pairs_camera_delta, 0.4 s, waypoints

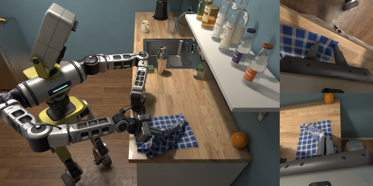R 87 184 851, 80 30 52, 22 66 -72, 4. L -16 168 1067, 0 74 68, -22 -66 72, 44. Camera 1775, 0 -74 -68

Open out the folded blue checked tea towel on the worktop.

R: position x=+0 y=+0 z=+0 grip=+2 | L: position x=+0 y=+8 z=+4 rotation rx=+0.0 ry=+0.0 rz=-0.1
